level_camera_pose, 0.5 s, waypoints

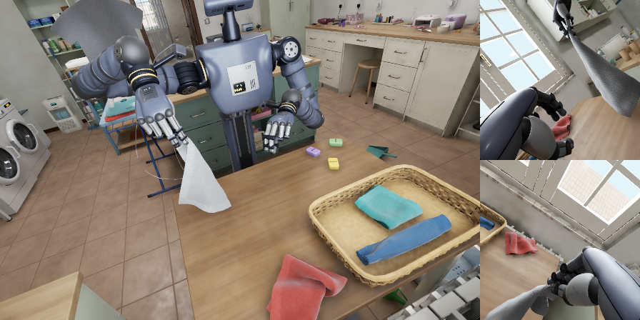R -187 256 452, 12 99 -5, 33 -9 -94, 0, tips 16 45 124, 28 51 126, 6 44 123, -10 43 56, -22 42 51. L 39 421 607, -26 77 -59, 32 64 70, 37, tips 15 -21 124, 24 -73 125, 6 -72 125, -10 -40 66, -21 -39 60. Base. Camera 584, -9 59 80, 99 15 0
R453564363512599495533491406000t500500500i500500500m500500500r500500500l500500500 L510605402474577441532564570037t500500500i500500500m500500500r500500500l500500500 B500500500

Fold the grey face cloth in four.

R452561367511599494534491406000t502525488i492486494m498492495 L498605403471571436530570565036i500501500r500500499
